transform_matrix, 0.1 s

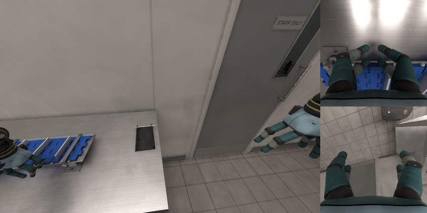R 404 -348 278, 0 0 -100, 0 100 0, 112, tips 19 -66 131, 19 66 131, -19 66 131, -19 -66 131. L 287 615 68, -1 -1 -100, -25 97 -1, 18, tips 19 17 130, 19 -17 130, -19 -16 131, -19 17 130. Base. Camera 140 14 574, 82 12 -56, 14 -99 0
right matrix: -1.000 0.000 -0.003 0.404 0.000 1.000 -0.001 -0.348 0.003 -0.001 -1.000 0.278; gripper: 0.112; thumb: 0.019 -0.066 0.131; index: 0.019 0.066 0.131; middle: -0.019 0.066 0.131; ring: -0.019 -0.066 0.131
left matrix: -0.969 -0.247 -0.006 0.287 -0.247 0.969 -0.007 0.615 0.008 -0.005 -1.000 0.068; gripper: 0.018; thumb: 0.019 0.017 0.130; index: 0.019 -0.017 0.130; middle: -0.019 -0.016 0.131; ring: -0.019 0.017 0.130
base: 0.000 0.000 0.000

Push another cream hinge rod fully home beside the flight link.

right matrix: -1.000 0.000 -0.001 0.403 0.000 1.000 0.000 -0.348 0.001 0.000 -1.000 0.278
left matrix: -0.994 -0.110 -0.008 0.283 -0.110 0.994 -0.015 0.598 0.009 -0.014 -1.000 0.094; gripper: 0.011; thumb: 0.019 0.014 0.129; index: 0.019 -0.013 0.129; middle: -0.019 -0.012 0.129; ring: -0.019 0.013 0.129
